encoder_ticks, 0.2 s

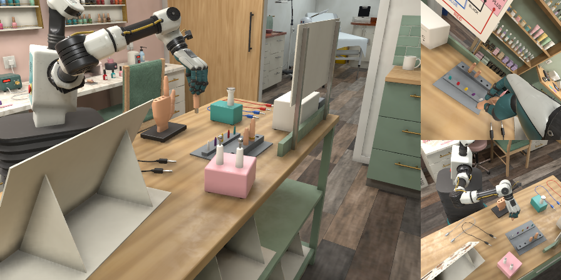R joints 27 112 92 -100 87 -121, 413 -543 215, 0 -1 -100, 50 -87 1, 8, tips 15 35 124, 22 55 125, 3 60 126, -13 51 122, -28 53 109. Torso joints 203. Base. Camera -127 -1580 503, 46 80 -38, 87 -50 1
2352,3320,3097,905,3035,668,8,15,35,124,22,55,125,3,60,126,-13,51,122,-28,53,109,203,0,0,2048

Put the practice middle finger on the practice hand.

2368,3380,3197,969,3052,749,0,17,55,116,20,43,121,5,51,122,-13,51,122,-28,53,109,203,0,0,2048
